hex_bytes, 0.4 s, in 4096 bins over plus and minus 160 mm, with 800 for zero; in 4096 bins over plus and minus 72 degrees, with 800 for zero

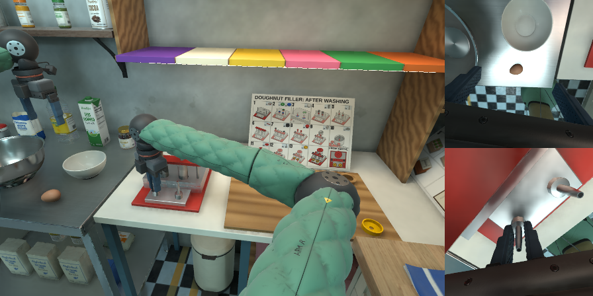R -219 489 611, 0 100 0, 74 0 -67, 17. L -555 281 689, 0 100 0, 95 0 -32, 110. Base. Camera 551, 0 49 87, 100 -1 0

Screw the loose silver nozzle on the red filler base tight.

7F780680680A8042B3D8C7FE8047FD800800800000800800800
